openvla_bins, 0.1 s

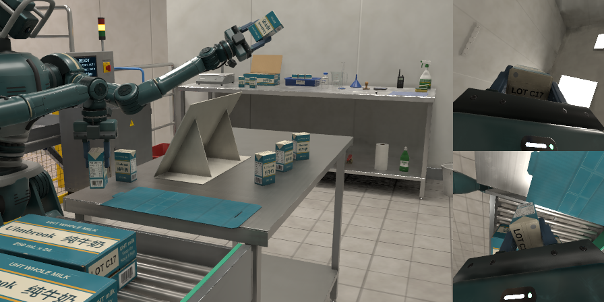R -360 34 1351, 0 97 23, 100 -2 8, 40. L 124 -412 1662, 88 -47 10, -48 -84 24, 63. Base. Camera 471, 0 -97 -23

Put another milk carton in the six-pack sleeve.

128 128 128 128 128 128 83 126 132 119 140 133 126 137 128 128 128
